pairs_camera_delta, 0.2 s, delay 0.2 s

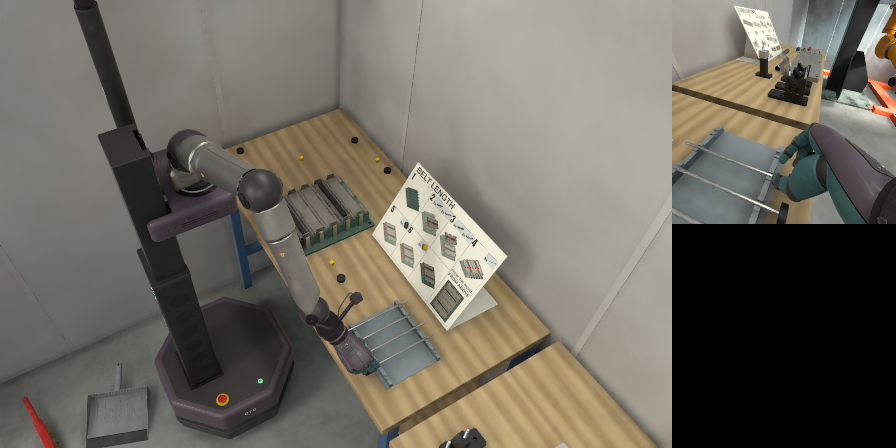R 100 364 1564, 42 39 82, 50 65 -57, 6, tips 15 32 125, 15 62 125, 6 44 74, -10 40 66, -21 39 60. Base. Camera 1488, 1 -66 -75

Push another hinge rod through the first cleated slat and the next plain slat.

position x=+0 y=+16 z=+18 rotation rx=+0.0 ry=-0.4 rz=+0.4 grip=+1 thumb thumb_x=+0 thumb_y=+0 thumb_z=+0 index index_x=+0 index_y=+0 index_z=+0 middle middle_x=+0 middle_y=+0 middle_z=-1 little little_x=+0 little_y=+0 little_z=+0
